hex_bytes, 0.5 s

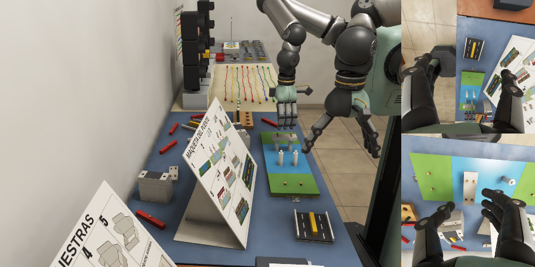R 289 498 1140, -1 100 -1, 6 -1 -100, 51, tips 0 -35 145, 23 34 147, 0 34 146, -23 34 147. L 311 371 689, 0 100 0, -100 0 6, 126, tips 0 76 145, 23 -74 147, 0 -74 147, -23 -74 147. Base. Camera 636, -1 43 90, 100 3 0

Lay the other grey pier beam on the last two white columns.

68172B7568128133C4961800800800800800800800800800800800800800800800800800800000800800800800800800800800800800800800800800800
